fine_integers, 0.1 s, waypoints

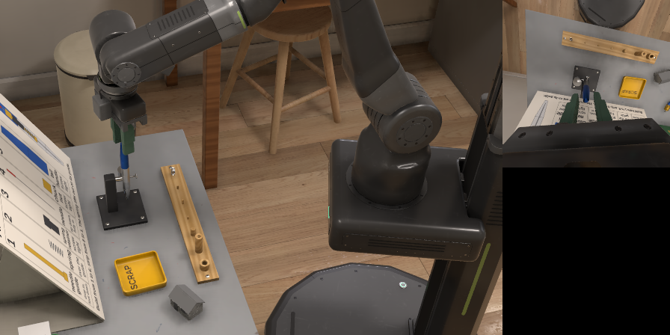R 567 121 977, 0 0 -100, -60 80 0, 26. Camera 308 1238 1991, 2 -73 -69, -100 -7 5
56734,12136,97682,9939,-29750,17,2616

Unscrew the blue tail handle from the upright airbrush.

56769,12166,95076,10068,-29781,16,2616
